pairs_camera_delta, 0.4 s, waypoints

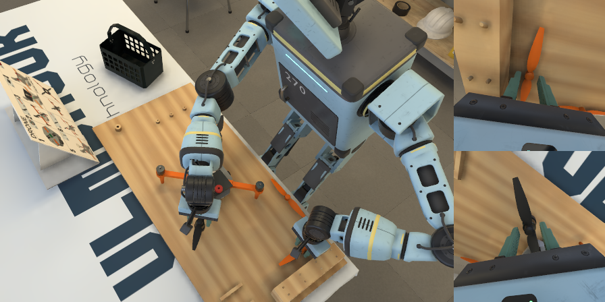R -81 209 1142, -6 54 84, -98 -17 4, 42. L 240 306 1202, -7 54 84, -54 -72 43, 34. Base. Camera 1946, 7 -55 -83

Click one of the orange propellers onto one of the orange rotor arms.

R: position x=+0 y=+0 z=+0 rotation rx=+0.1 ry=+0.1 rz=-0.2 | L: position x=-1 y=+8 z=+13 rotation rx=-0.3 ry=-0.2 rz=+0.1 | base forward=+0 left=+0 turn_left=+0.0
